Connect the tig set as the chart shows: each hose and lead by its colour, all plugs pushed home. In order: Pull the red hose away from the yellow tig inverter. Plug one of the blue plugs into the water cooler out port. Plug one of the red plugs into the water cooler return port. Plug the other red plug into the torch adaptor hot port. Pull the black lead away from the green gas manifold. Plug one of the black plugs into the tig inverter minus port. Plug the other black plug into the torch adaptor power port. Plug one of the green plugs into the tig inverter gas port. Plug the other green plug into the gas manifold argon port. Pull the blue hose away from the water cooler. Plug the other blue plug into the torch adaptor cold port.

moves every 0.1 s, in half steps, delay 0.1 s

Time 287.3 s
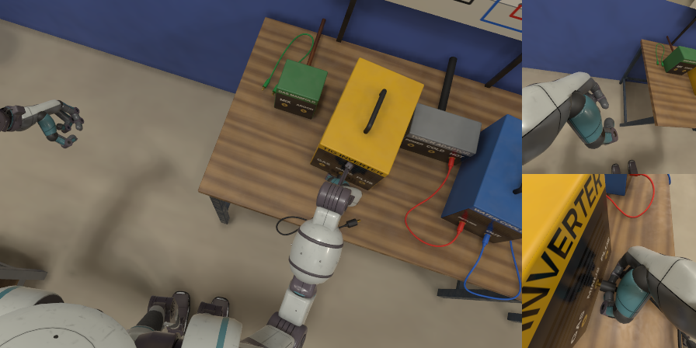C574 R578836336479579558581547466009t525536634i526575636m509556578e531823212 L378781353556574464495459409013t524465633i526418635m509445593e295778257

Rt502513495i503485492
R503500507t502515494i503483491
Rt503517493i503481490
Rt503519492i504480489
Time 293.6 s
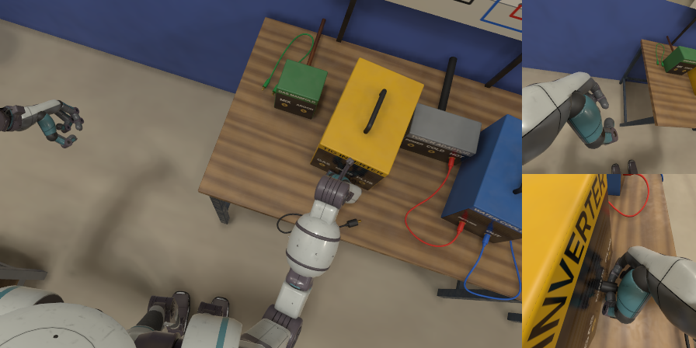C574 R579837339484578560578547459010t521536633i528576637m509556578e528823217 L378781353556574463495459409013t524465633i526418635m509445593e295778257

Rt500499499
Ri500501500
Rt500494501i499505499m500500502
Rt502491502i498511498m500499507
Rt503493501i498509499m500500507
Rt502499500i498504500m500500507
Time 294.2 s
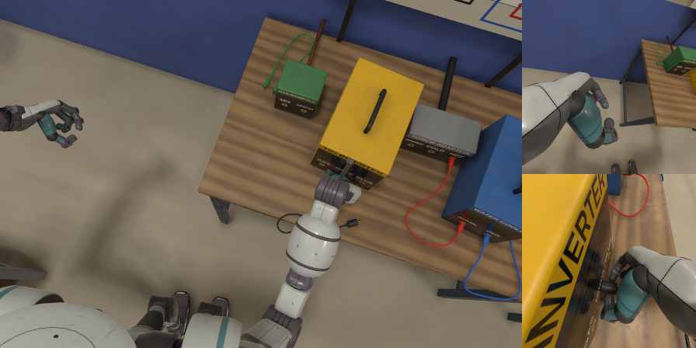C574 R579837339484578560578547459021t522528634i527584635m509555583e528823217 L378780353556574463495459409013t524465633i526418635m509445593e295778257

Rt501503499m500500507
Rm500499506
Rt501503500m500500503
Rt500502500m500500503
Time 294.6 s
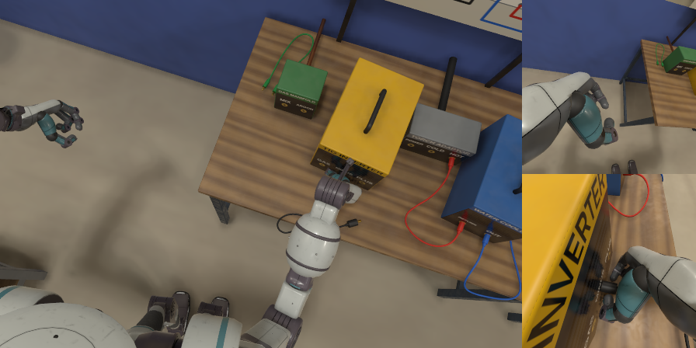C574 R579836339484578560578547459020t524529633i525586635m509554590e528823217 L378780353556574464495459409013t524465633i526418635m509445593e295778257

Rm500500504
R500490488
R498470467
R497460442499502496500
R497460422496506489500m500500499e501502441
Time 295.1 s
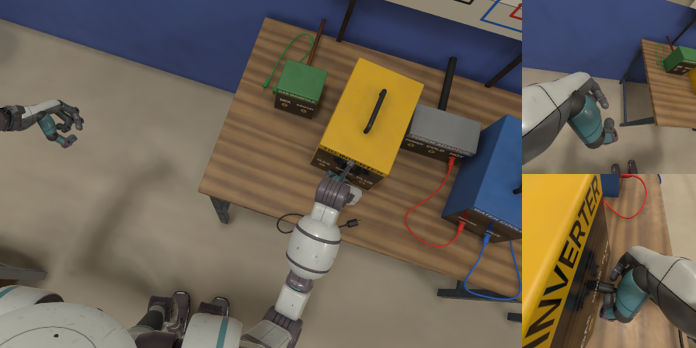C574 R579834336484578560578547459019t524531633i525586635m509554594e528823215 L378781353556574463495459409013t524465633i526418635m509445593e295778257

R495476413496510481500e496504426
R492496417493514474500e487504420
R486510414492516470500e480504417
R485500411492516468500e478500414
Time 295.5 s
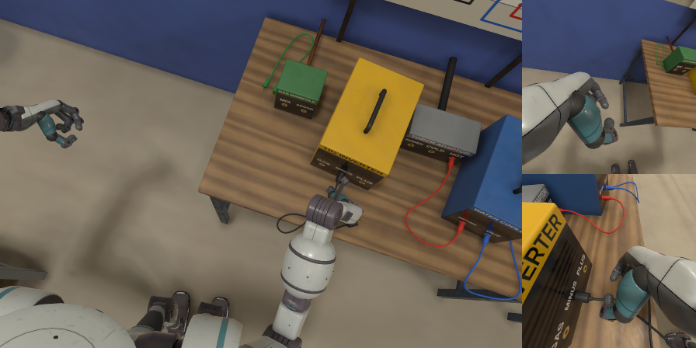C574 R579829319499581558580535452019t524531633i525586635m509554593e527824201 L378781353556574463495459409013t524465633i526418635m509445593e295778257

R488500406490516469500e480496415
R493496409492516470500e486490418
R500502418493512474500e490488425
R503506431492510478500e492488435
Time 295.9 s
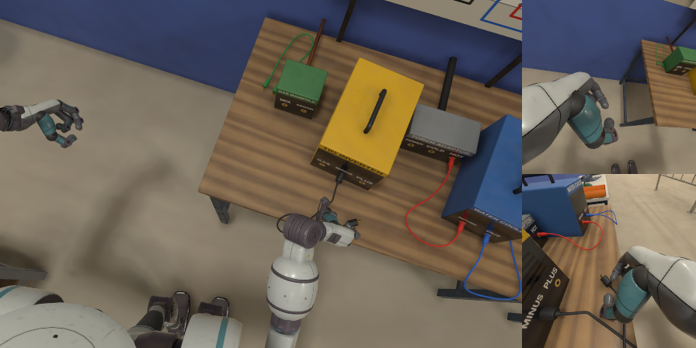C574 R578828300523582552580514442019t524531633i525586635m509554593e523823183 L377780353556574464495459409013t524465633i526418635m509445593e295777257

R506506448493508482500e495488452
R505502464494506487500e498490467
R502504478
R500502492
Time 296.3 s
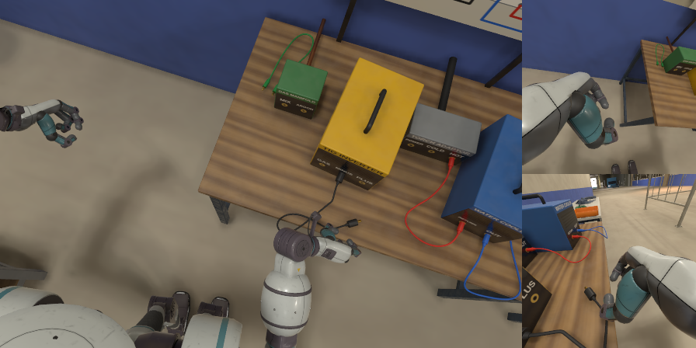C574 R579829288536580548578502437019t524531633i525586635m509554593e522821172 L378780353556574464495459409013t524465633i526418635m509445593e295777257

R500500498500500498500
hold
R500502500
hold
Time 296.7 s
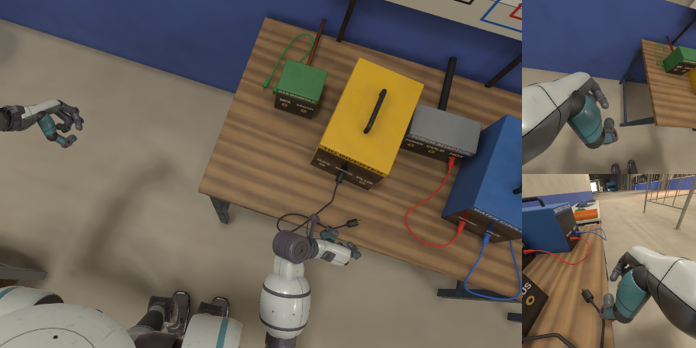C574 R579829286538580547577500437019t524531633i525586635m509554593e521820170 L378780353556574463495459409013t524465633i526418635m509445593e295777257

hold
hold
R509510514500510500500
R521522529500518500500
R529530540500524500500
